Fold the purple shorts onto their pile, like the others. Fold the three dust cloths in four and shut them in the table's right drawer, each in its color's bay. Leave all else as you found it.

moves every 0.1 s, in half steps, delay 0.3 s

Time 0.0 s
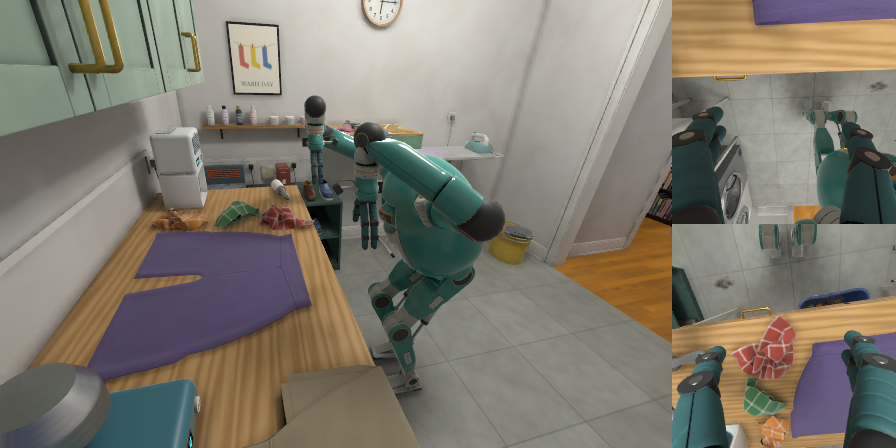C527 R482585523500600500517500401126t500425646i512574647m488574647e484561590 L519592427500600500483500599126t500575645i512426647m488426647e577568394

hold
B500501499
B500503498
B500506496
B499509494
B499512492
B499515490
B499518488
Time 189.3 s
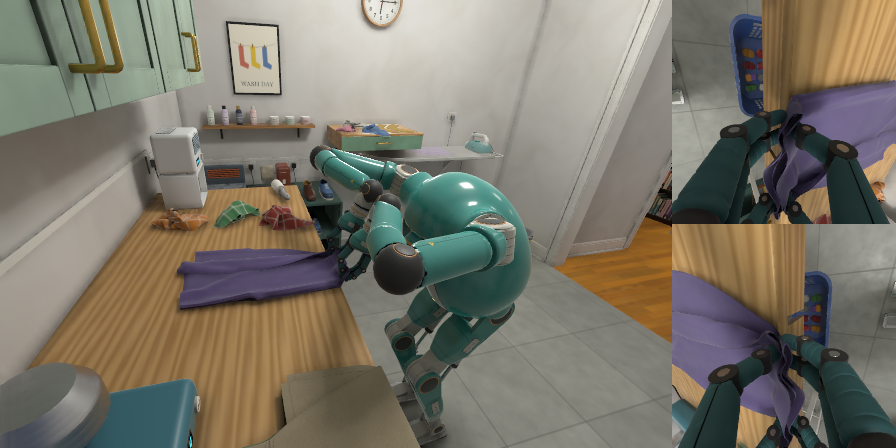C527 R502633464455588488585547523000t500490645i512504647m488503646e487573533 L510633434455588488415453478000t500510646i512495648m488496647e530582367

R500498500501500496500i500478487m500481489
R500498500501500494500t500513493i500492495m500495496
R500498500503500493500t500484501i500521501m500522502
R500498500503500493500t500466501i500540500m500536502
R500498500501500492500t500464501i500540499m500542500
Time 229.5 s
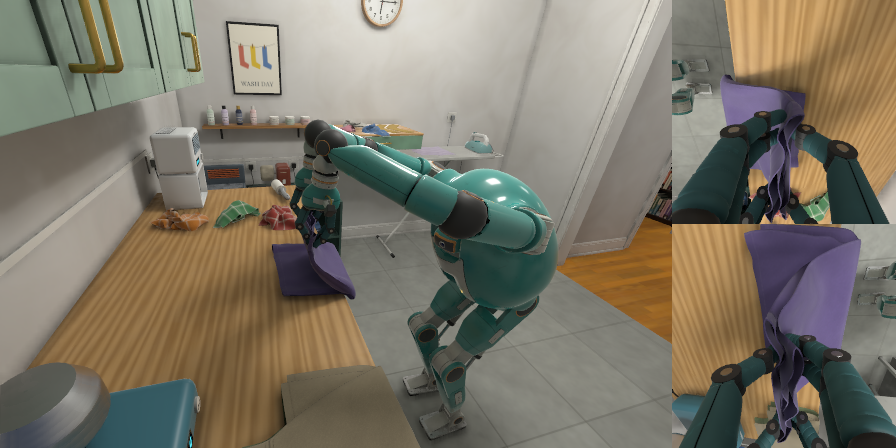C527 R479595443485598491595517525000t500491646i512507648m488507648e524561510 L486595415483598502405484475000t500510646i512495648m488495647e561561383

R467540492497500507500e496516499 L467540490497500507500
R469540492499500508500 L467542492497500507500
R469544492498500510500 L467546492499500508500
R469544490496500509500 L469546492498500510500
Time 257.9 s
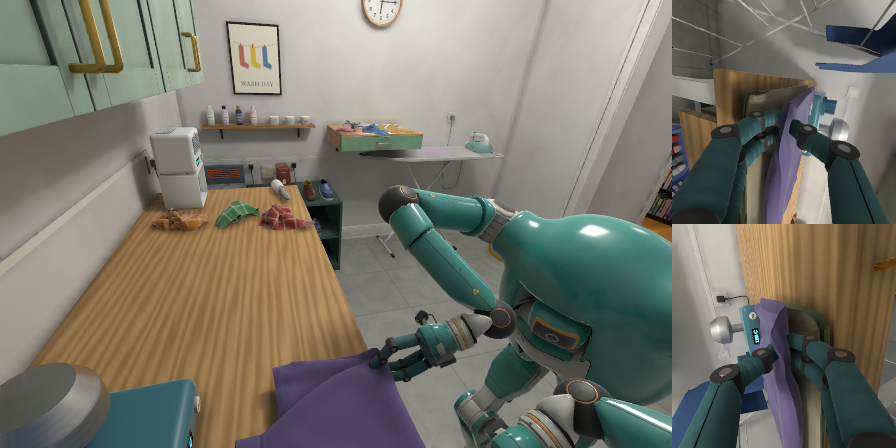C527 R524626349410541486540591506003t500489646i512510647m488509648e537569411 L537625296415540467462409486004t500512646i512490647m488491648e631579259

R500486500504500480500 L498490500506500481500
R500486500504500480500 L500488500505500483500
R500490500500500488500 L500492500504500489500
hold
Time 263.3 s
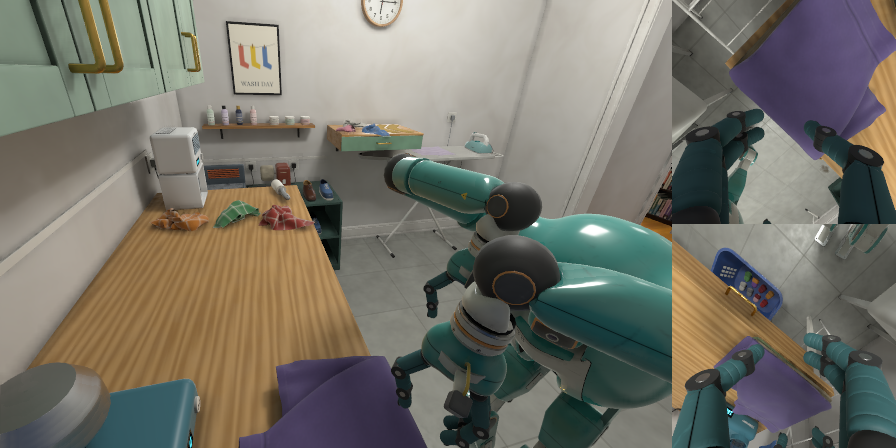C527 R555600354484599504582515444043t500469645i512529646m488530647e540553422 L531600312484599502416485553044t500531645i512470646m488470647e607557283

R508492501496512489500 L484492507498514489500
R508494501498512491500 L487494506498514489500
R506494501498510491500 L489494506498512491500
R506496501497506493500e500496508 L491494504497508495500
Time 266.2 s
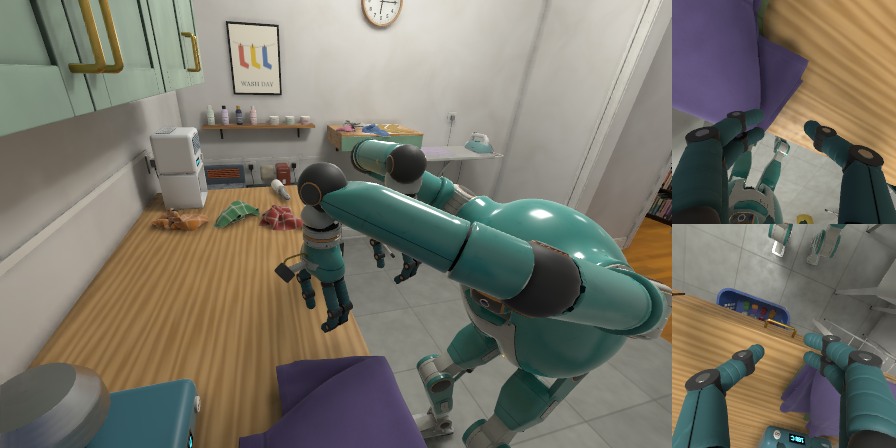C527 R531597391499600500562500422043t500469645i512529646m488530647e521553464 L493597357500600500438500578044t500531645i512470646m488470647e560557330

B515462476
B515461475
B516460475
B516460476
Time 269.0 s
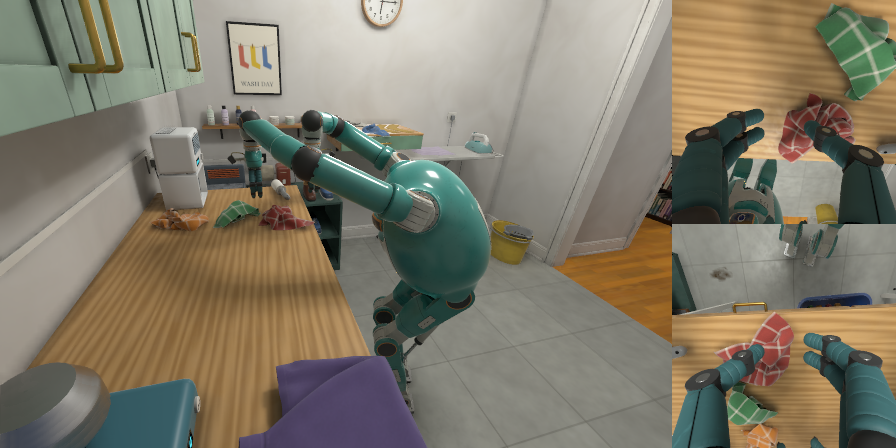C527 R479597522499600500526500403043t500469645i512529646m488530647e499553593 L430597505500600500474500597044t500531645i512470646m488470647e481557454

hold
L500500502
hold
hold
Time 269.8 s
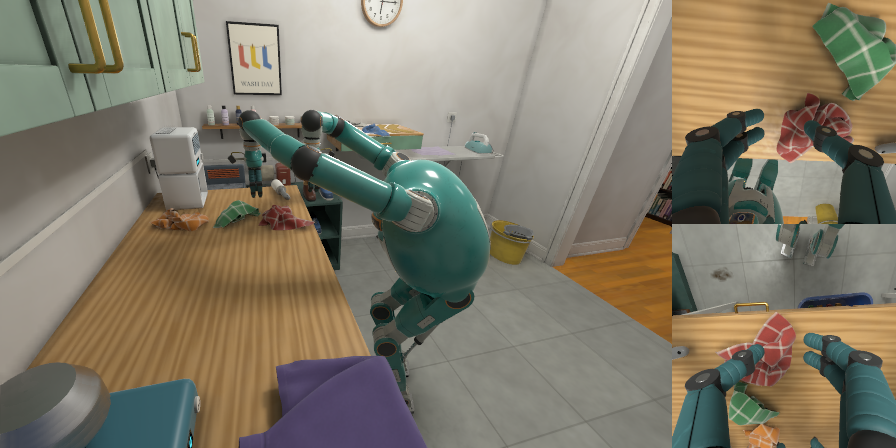C527 R478597523499600500525500403043t500469645i512529646m488530647e499553593 L430597506500600500474500597044t500531645i512470646m488470647e481557454

R498504502500488500500 L497514516
R498506502500488500500 L497516518
R498506502500486500500 L496518520
R497508504500484500500 L496520520
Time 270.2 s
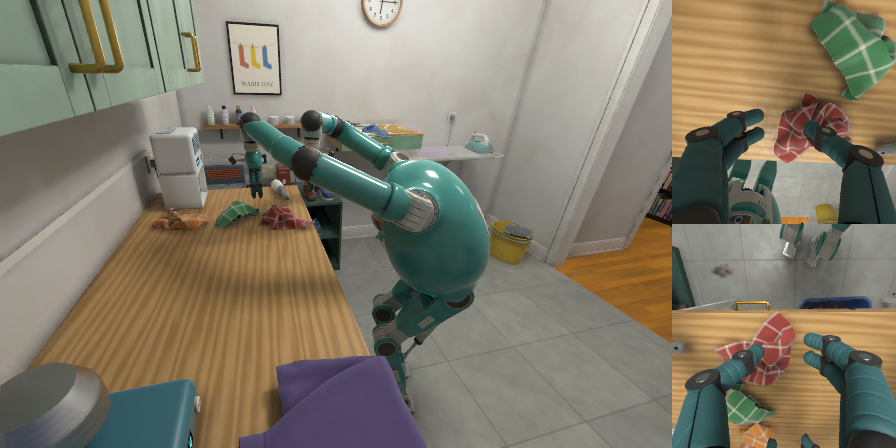C527 R478597523499600500531500405043t500469645i512529646m488530647e498554593 L430599509500600500474500597044t500531645i512470646m488470647e481558457

R497512504500482500500 L496522520
R497516504500482500500 L496524520
R498518502500482500500 L496524520
R498520502500480500500 L498526520
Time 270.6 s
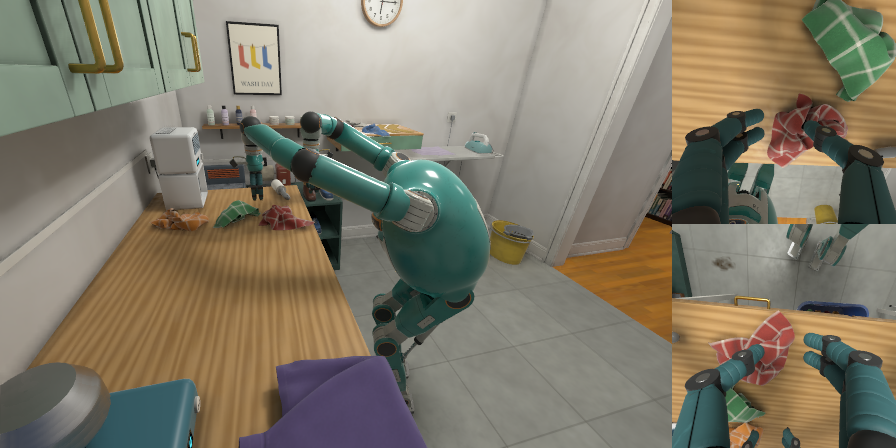C527 R478598523499600500541500409043t500469645i512529646m488530647e498555594 L429603513500600500474500597044t500531645i512470646m488470647e480560460

R497524504500480500500 L498528520
R495526503500480500500 L497530518
R495530503500478500500 L497530516
R498532502500478500500e497514506 L498530512
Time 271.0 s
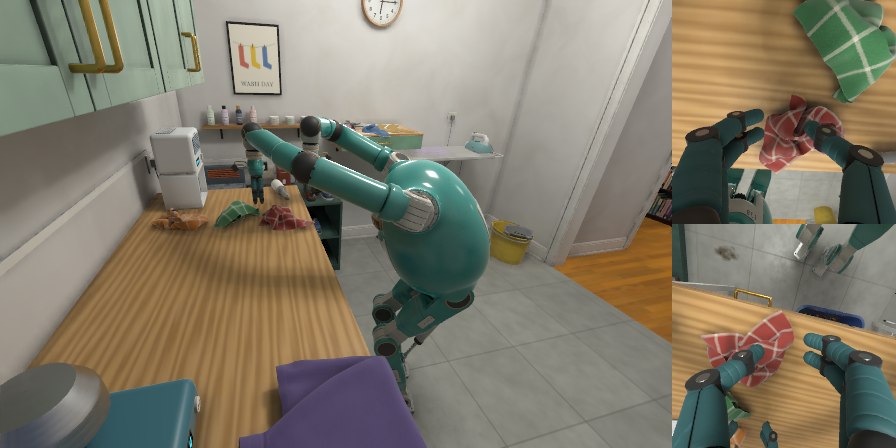C527 R477603524499600500556500417043t500469645i512529646m488530647e496559595 L428609518500600500474500597044t500531645i512470646m488470647e479564465

R498532502500478498500 L500532510
R496532501500480500500 L500532510
R496532501500480500500 L499530508
R497532504500480500500 L501530504
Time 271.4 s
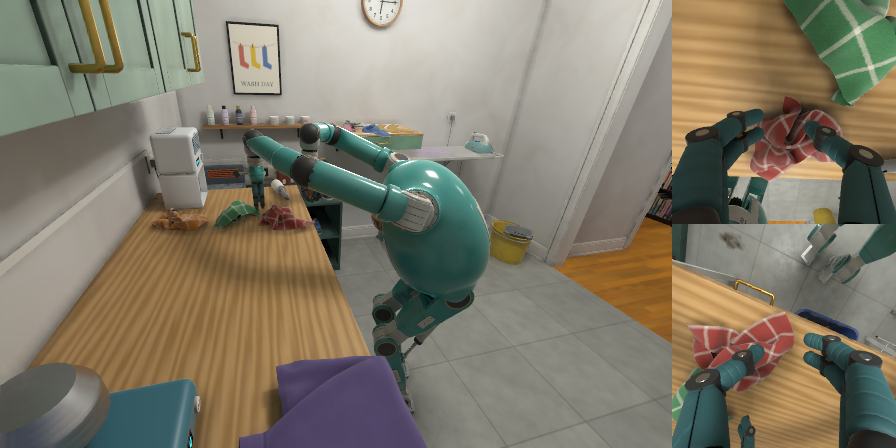C527 R476609525499600500567500426043t500469645i512529646m488530647e495562596 L428615520500600500474500597044t500531645i512470646m488470647e479567467

R498532502500482500500 L501530504
R498532502500484500500 L500530502
R498536502500488500500 L500530502
R498538502500492500500 L500528502
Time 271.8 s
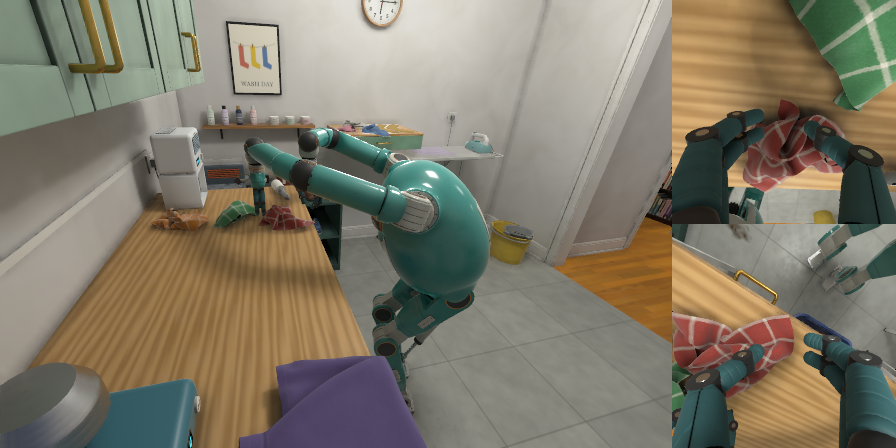C527 R475616525500600500578500437043t500469645i512529646m488530647e494567597 L428622522500600500474500597044t500531645i512470646m488470647e478570467

R498538502 L502524502
R498538500500496500500e498514502 L502522502
R498534500500496500500 L500520500
R498530500500496500500 L500518500
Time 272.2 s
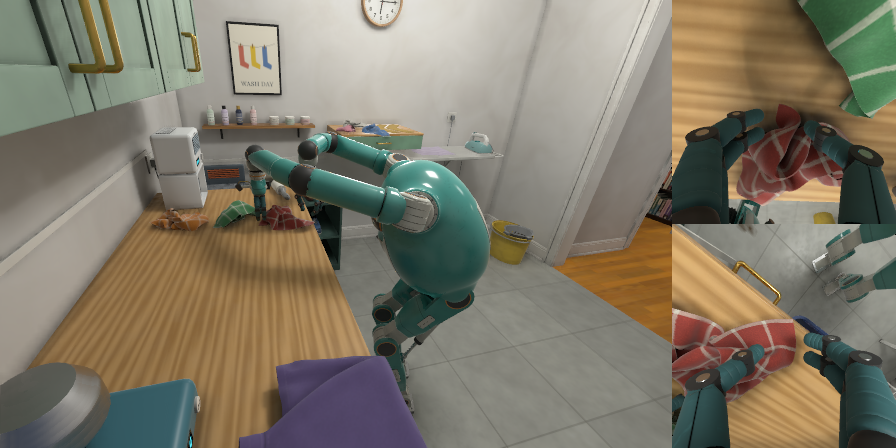C527 R475624525500600500584500445043t500469645i512529646m488530647e493572598 L428628523500600500474500597044t500531645i512470646m488470647e477574466

R500528502 L500514500
R500520502500498500500 L500510500
R500512500
L500502500
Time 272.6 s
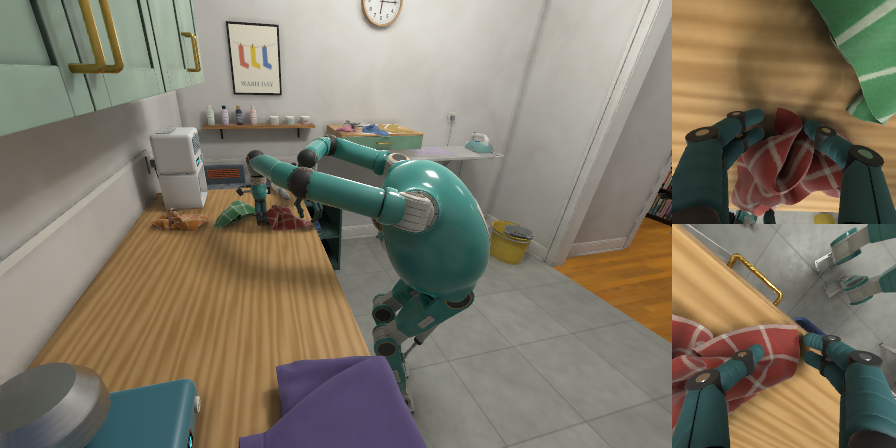C527 R474631526500600500585500447043t500469645i512529646m488530647e492575598 L428633523500600500474500597044t500531645i512470646m488470647e477576466

hold
hold
R500500500
R500502500 L500504500
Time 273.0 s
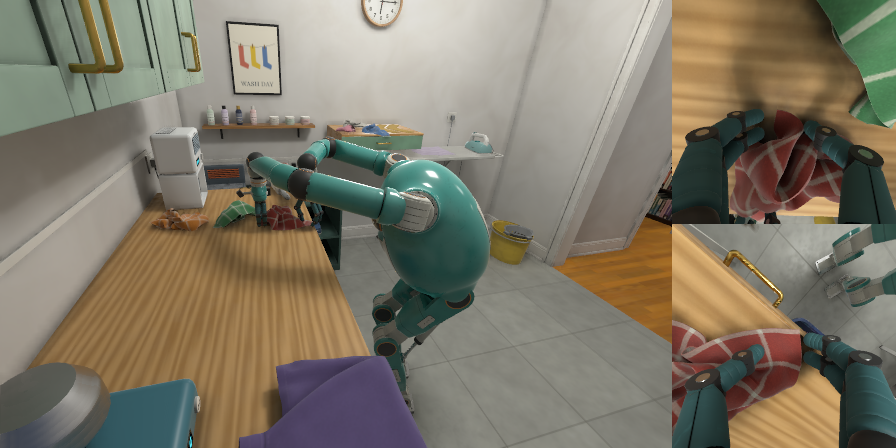C527 R474634526500600500586500448043t500469645i512529646m488530647e492577598 L428634523500600500474500597044t500531645i512470646m488470647e477576466

R500504500 L500506500
R500506500 L500506500
R500506500 L500506500
R500506500 L502506500
R500506500 L500506500
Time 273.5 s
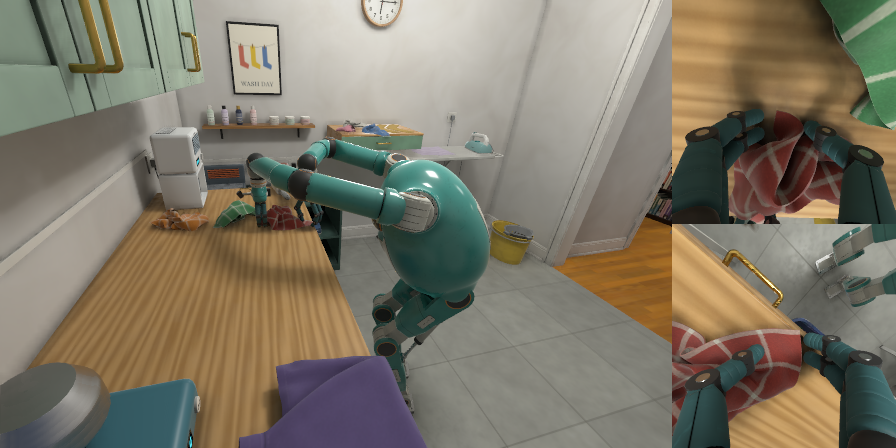C527 R474635526500600500586500448043t500469645i512529646m488530647e492577598 L428635523500600500474500597044t500531645i512470646m488470647e477577466

L500506500
R500506500
hold
hold
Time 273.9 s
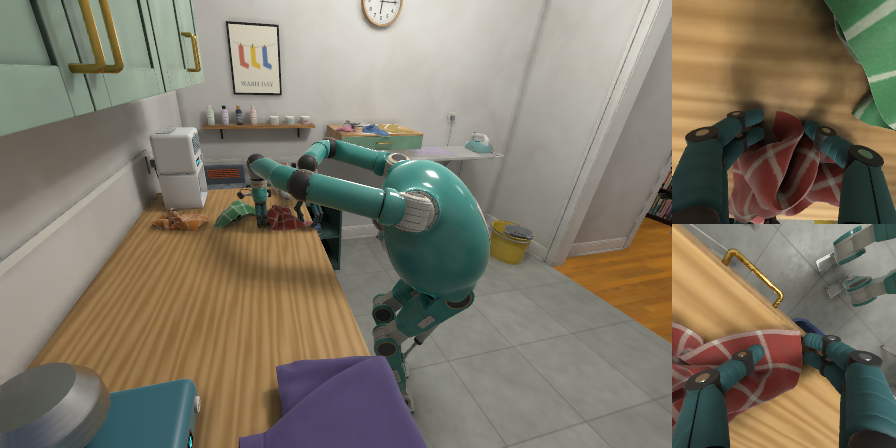C527 R474636526500600500586500448043t500469645i512529646m488529646e492577598 L428636523500600500474500597044t500531645i512470646m488470646e476577466

Rt500504500i500496500m500496500 Lt500495500i500504500m500504500
L498506500500500500500
Rt500504500i500496500m500495500 Li500504500m500504500
Rt500504500i500496500m500495500 Lt500496500i500504500m500504500
Rt500504500i500496500 Lt500496500i500504500m500504500
R500504500t500504500i500496500m500496500 Lt500496500i500504500m500504500
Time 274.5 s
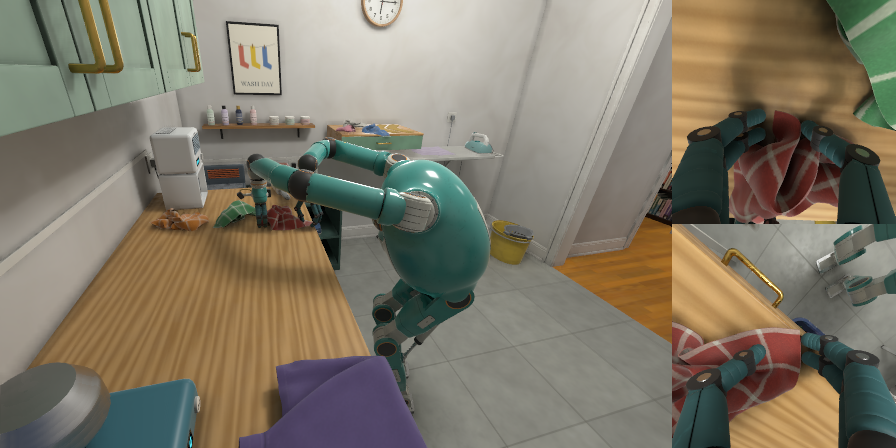C527 R474636526499600500586501448038t500471645i512526646m488527646e492577598 L428636523500600500474500597038t500527645i512473646m488472646e476577466

Rt500504500i500496500m500496500 L500506500t500496500i500504500m500504500
Rt500504500i500496500m500496500 Lt500496500i500504500m500504500
R500506500t500504500i500496500m500496500 Lt500496500i500504500m500504500
Rt500504500i500496500m500496500 Lt500495500i500504500m500504500
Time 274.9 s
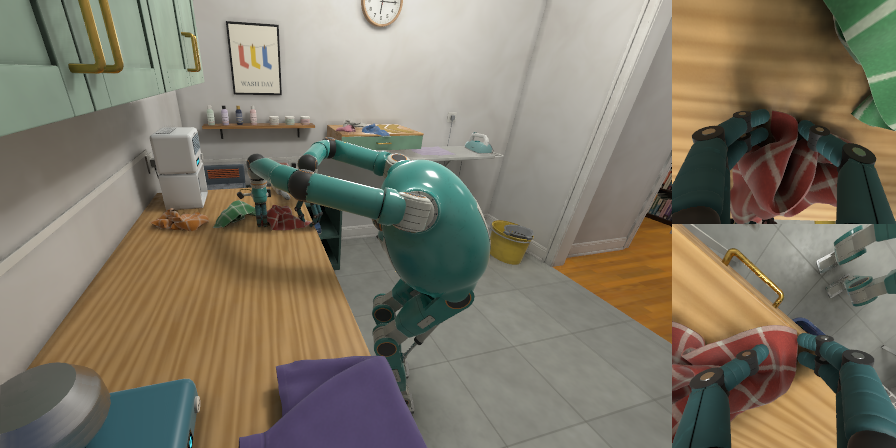C527 R474636526499600500586501448030t500475645i512522646m488522646e492577598 L428636523500600500474500597031t500524645i512477646m488475646e476577466

Rt500504500i500496500m500496500 Li500504500m500504500
Ri500496500m500496500 Lt500495500i500504500m500504500
Rt500504500i500496500m500496500 Lt500495500i500504500m500504500
Ri500496500m500496500 Lt500495500i500504501m500504501
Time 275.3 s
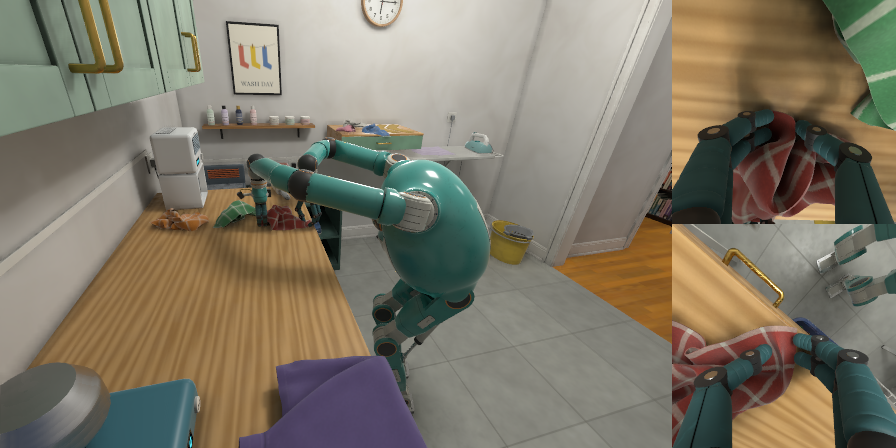C527 R474636526499600500586501448022t500479645i512517646m488518646e492577598 L428636523499600501474499597023t500520645i512481646m488479646e476577466

Rt500503500i500496500m500496500 Lt500495500i500504501m500504501
Rt500503500i500496500m500496500 Lt500495500i500505500m500504500
Rt500503501i500496500m500496500 Lt500495500i500505500m500505500
Rt500503501i500496500m500496500 Lt500495500i500506500m500505500
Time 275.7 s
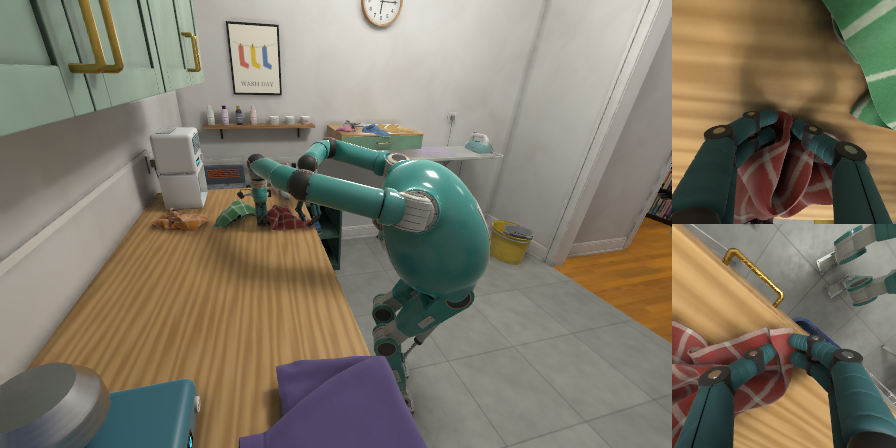C527 R474636526499600500586501448014t500482645i512513646m488513646e492577598 L428636523499600501474499597014t500516646i512486647m488484647e476577466

Rt500503501i500496500m500496500 Lt500495500i500505500m500505500
R502506500t500504500i500495500m500495500 Lt500494500i500506500m500505500
Rt500505500m500495500 Lt500494500i500506500m500505500
Ri500495500m500495500 Lt500494499i500506499m500506499
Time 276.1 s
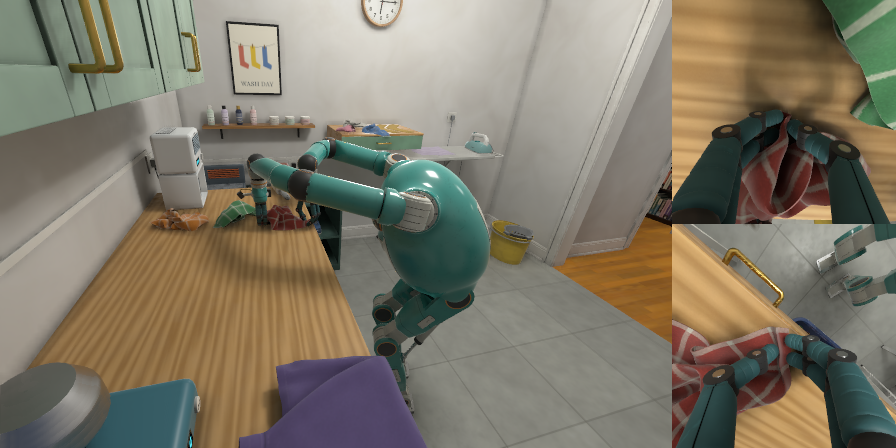C527 R474635526499600500586501448006t500486645i512509646m488509646e492577598 L428636523499600501474499597004t500511646i512492647m488489647e476577466

Rt500505500i500495500m500495500 Li500507499m500506500
Rt500506500i500495500m500494500 Lt500497498i500504498m500506499
Lt500496498m500502499
Rt500506498i500495498m500495498 Lt500490496i500508496m500505497
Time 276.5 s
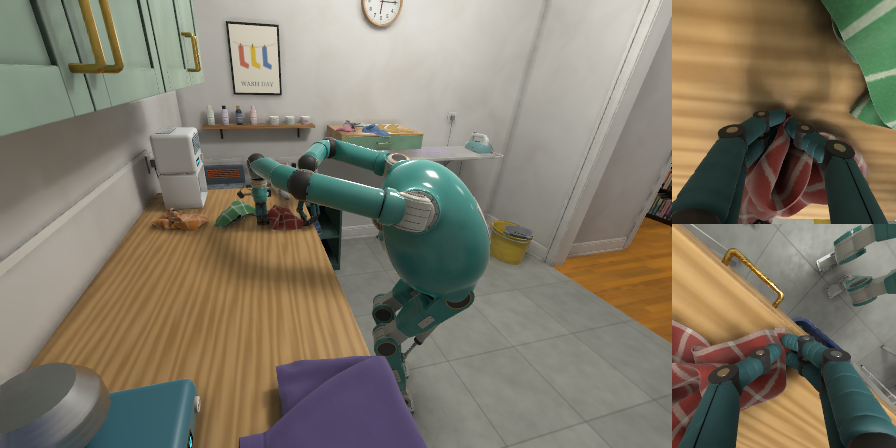C527 R474635526499600500586501448000t500488646i512505647m488505647e492577598 L428635523499600501474499597000t500509647i512494648m488494647e476577466

Rt500512495i500490496m500490496 Lt500485494i500511495m500508496
Rt500516492i500487493m500486493 Lt500483492i500514494m500511495
Rt500517492i500487494
Ri500487494
R500506502t500518491i500486493m500485493 L498506500t500483491i500515493m500512494
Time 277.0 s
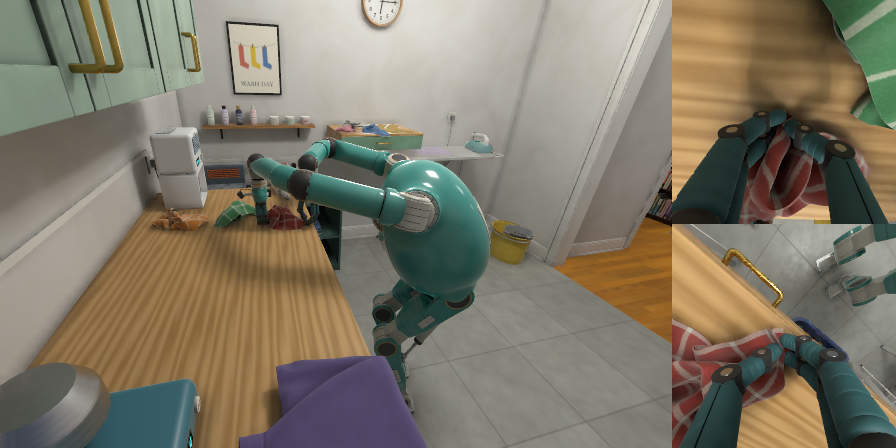C527 R474635525500600500586500448000t500489647i512503648m488504648e492577598 L428635523499600500474499597000t500508646i512494647m488495647e476577466

R500496502t500522489i500483491m500482491 L498496498t500479489i500518492m500514493
R500484502500502500500t500522488 L498484498m500515493
R500472500 L498468498i500518491
R502464498500504500500 L498460498
R502460500500506498500 L499456496498500498500m500515492
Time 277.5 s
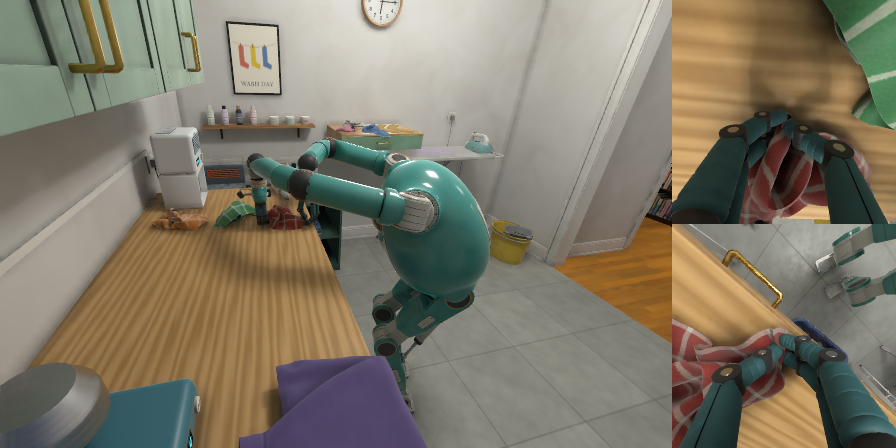C527 R474634526500600500585500448000t500490646i512502647m488503648e492577598 L428635523500600500474500597000t500507646i512496648m488496647e476577466

R500456500500506498500 L499454496
R502450498500510500500 L501450494498500500500
R505446495500514500500 L502444490498500502500
R506442491500518500500e506464489 L501440484
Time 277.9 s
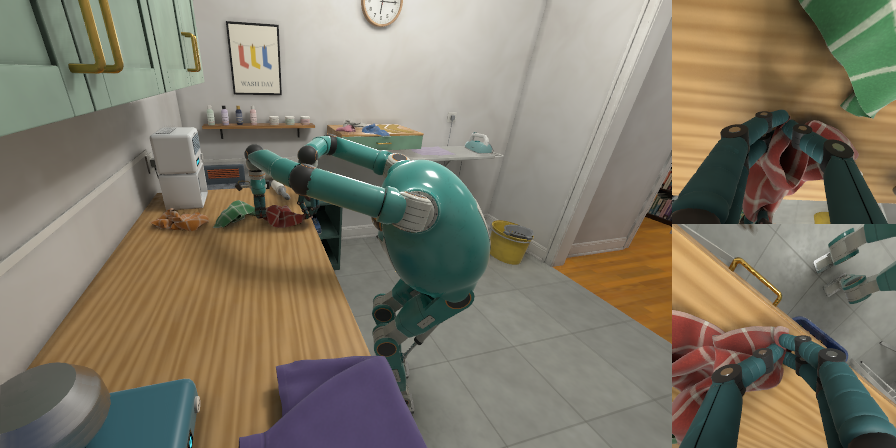C527 R475626526500600500584500445000t500491646i512502647m488503648e493574598 L428626522501600499474501597000t500506646i512497647m488495647e477573467

R508436489500518500500e507460485 L501436482498500502500
R509432485500520500500e508458481 L502432478
R509432483500520500500e508456477 L505430474498500502500
R510430480500520500500 L504428468496500501500
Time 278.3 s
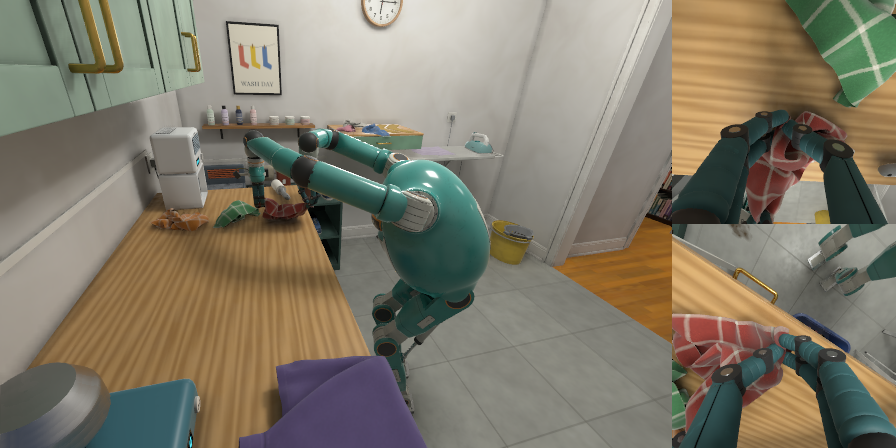C527 R476614524500600500577500436000t500491646i512502647m488503648e494567596 L428613519500600498474501597000t500506646i512497647m488495647e479567467

R510430478500522500500 L504428466496500501500
R513432476500522500500 L505434464498500502500
R513436474500522498500 L506436460497500504500
R513440472500522498500 L506440458
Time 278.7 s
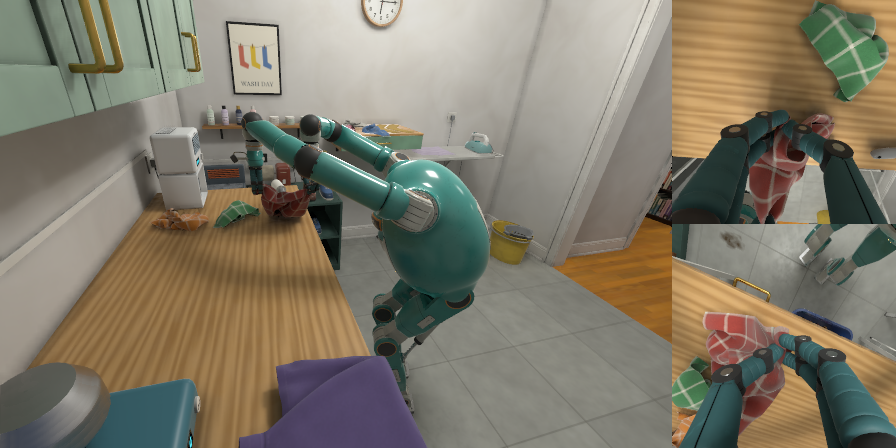C527 R478598520500600500566500425000t500491646i512502647m488503648e496558592 L429597513498600496474503597000t500506646i512497647m488495647e481559466

R514444470498520500500 L506446458496500501500
R515450466496518499500e514466470 L509452455
R515456464494514497500 L509456453498500502500
R516458458493512497500 L510458447498500502500
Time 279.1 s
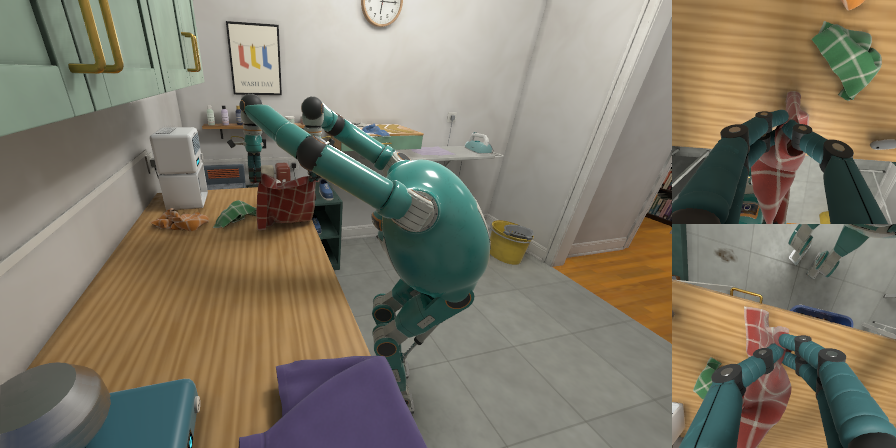C527 R481584514501600500552499415000t500491646i512502647m488503648e498550584 L430583504497600495474504597000t500506646i512497647m488495647e484552462

R517460454493512497500 L512462445496498501500e518472461
R517464452492512499500 L513464443e522468459
R518468450492512499500 L515468444498500502500e517478454
R518472450492510499500 L515472444e513486452
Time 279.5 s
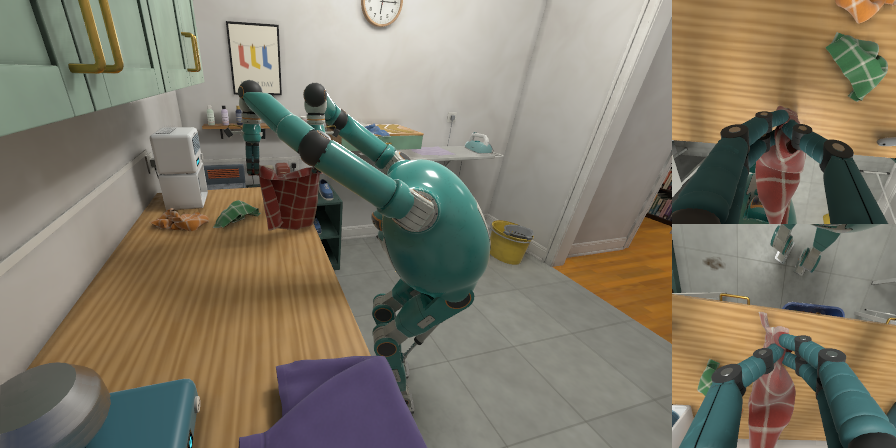C527 R484574506502600495543494410000t500491646i512502647m488503648e500544577 L432574493495600492474506596000t500506646i512497647m488495647e486547455

R518474450493510497500 L510476445498500502500e514488456
R516476450494510497500 L510478447e516486460
R515480452494508499500 L511480451498500500500e519486465
R514484456494506499500 L511484453498500500500e519486467
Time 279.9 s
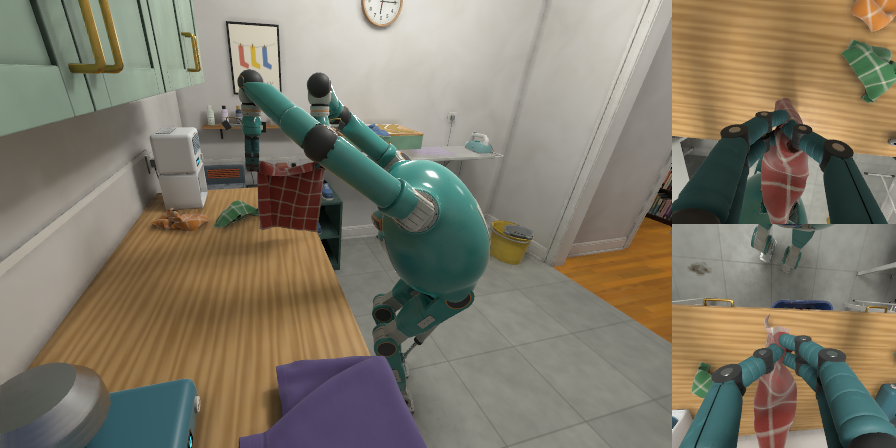C527 R488567495503599489535489407000t500491646i512502647m488503648e502540569 L435567481494599491473507596000t500506646i512497647m488495647e490542445

R511486461494506499500 L510488459498500502500e516490468
R511490465496506497500 L509490463e513492472
R510492471496506497500 L506492469e512494478
R506496481 L504494480
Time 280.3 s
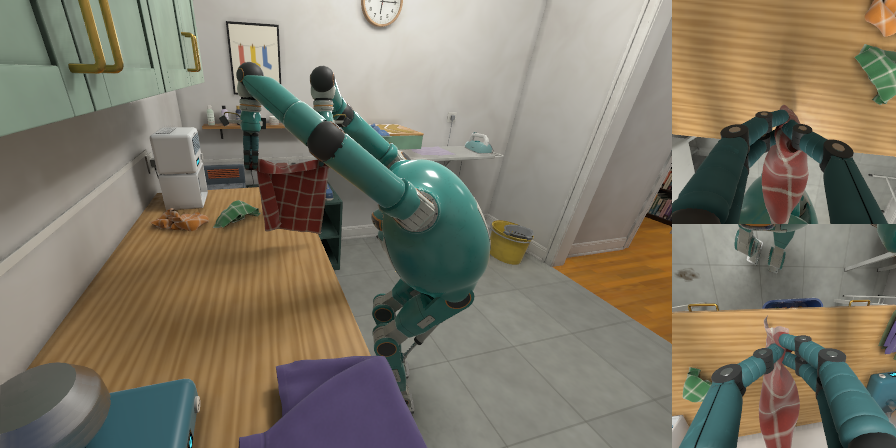C527 R492563484504599485529484406000t500491646i512502647m488503648e505537560 L437563470493599489473509596000t500506646i512497647m488495647e494538437

hold
hold
hold
hold
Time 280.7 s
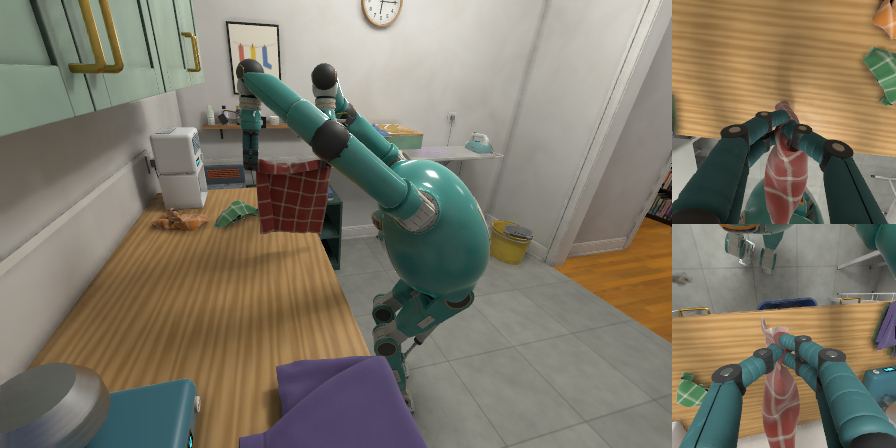C527 R493561479505598483526482405000t500491646i512502647m488503648e506536555 L439561464493599489474509596000t500506646i512497647m488495647e496537432

hold
hold
hold
hold
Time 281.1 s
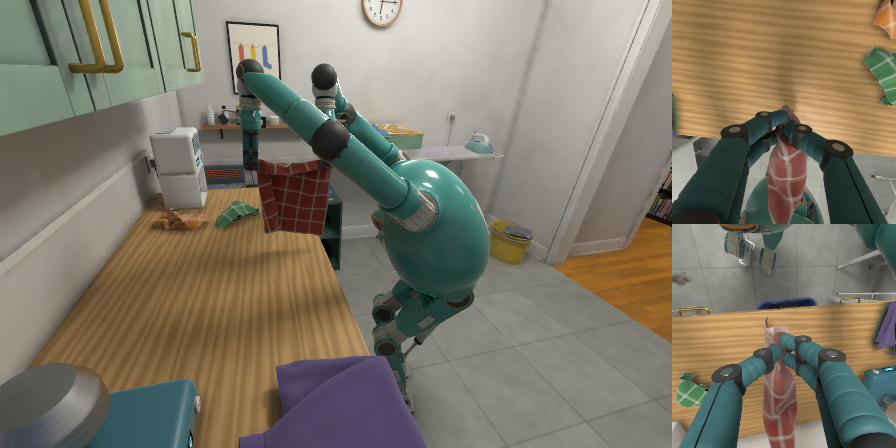C527 R493561479505598483526482405000t500491646i512502647m488503648e506536555 L439561465493599489473509596000t500506646i512497647m488495647e496537432

hold
hold
hold
hold
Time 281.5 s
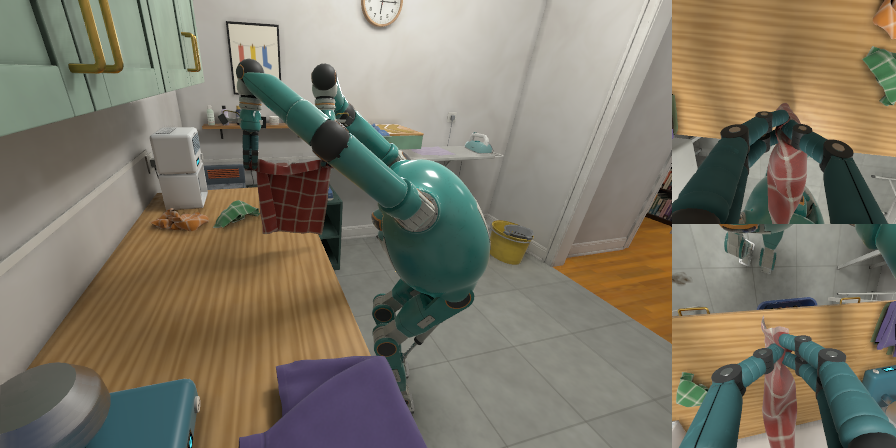C527 R493561479505598483526482405000t500491646i512502647m488503648e506536555 L439561465493599489473509596000t500506646i512497647m488495647e496537432

hold
hold
hold
hold
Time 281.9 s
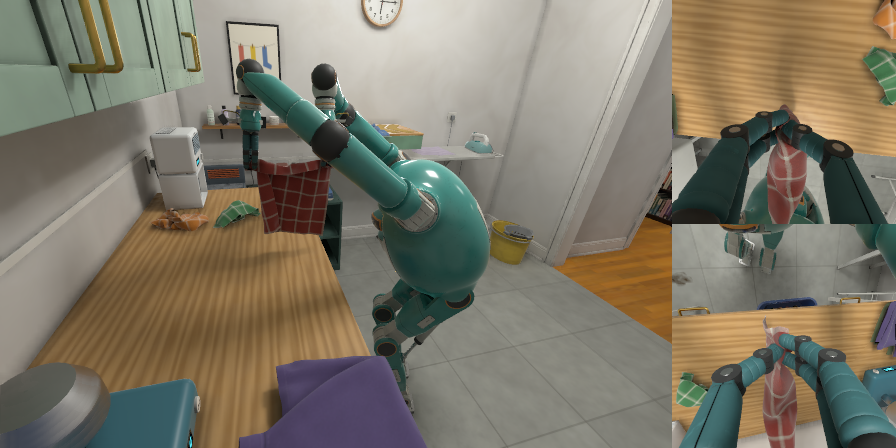C527 R493561479505598483526482405000t500491646i512502647m488503648e506536555 L439561465493599489473509596000t500506646i512497647m488495647e496537432

hold
hold
hold
hold
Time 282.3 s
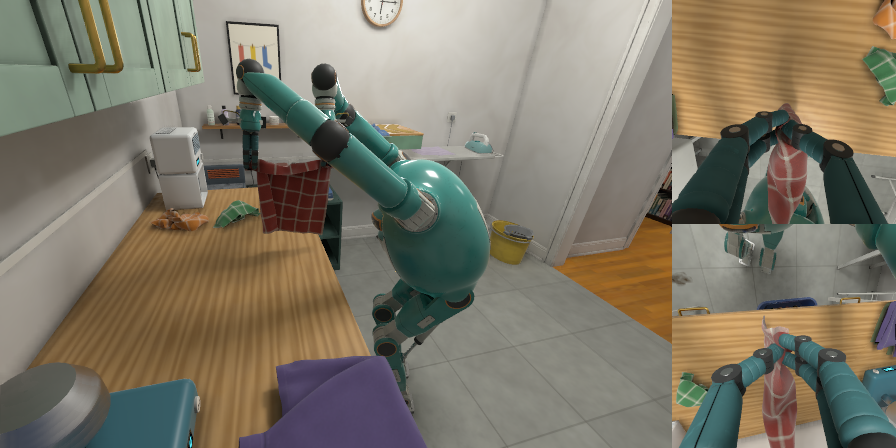C527 R493561479505598483526482405000t500491646i512502647m488503648e506536555 L439561465493599489473509596000t500506646i512497647m488495647e496537432

hold
hold
hold
hold
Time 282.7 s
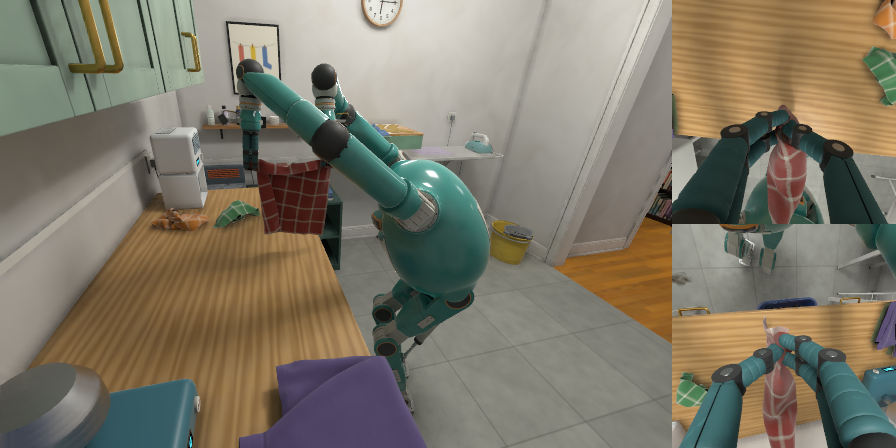C527 R493561479505598483526482405000t500491646i512502647m488503648e506536555 L439561465493599489473509596000t500506646i512497647m488495647e496537432

hold
hold
hold
hold
